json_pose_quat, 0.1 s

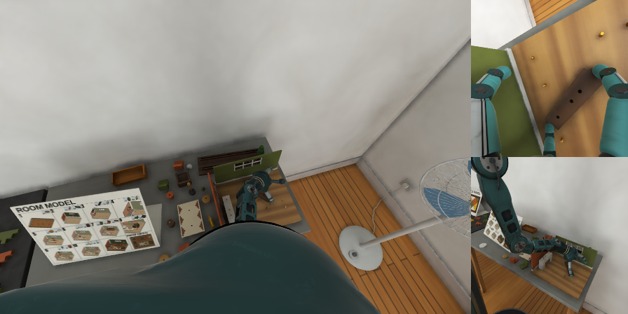R 540 -6 50, 38 -13 -91, -86 31 -40, 148, tips 0 -78 152, 73 42 150, -73 42 151. Base. Camera 97 17 921, 54 13 -83, 24 -97 0
{"arm": {"position": [0.540, -0.006, 0.050], "rotation": [0.120, -0.563, 0.800, -0.168], "gripper": 0.148, "thumb": [0.000, -0.078, 0.152], "index": [0.073, 0.042, 0.150], "middle": [-0.073, 0.042, 0.151]}, "base": [0.000, 0.000, 0.000]}

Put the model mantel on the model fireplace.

{"arm": {"position": [0.540, -0.007, 0.048], "rotation": [0.121, -0.563, 0.800, -0.171], "gripper": 0.131, "thumb": [0.000, -0.075, 0.152], "index": [0.068, 0.039, 0.152], "middle": [-0.070, 0.040, 0.152]}}
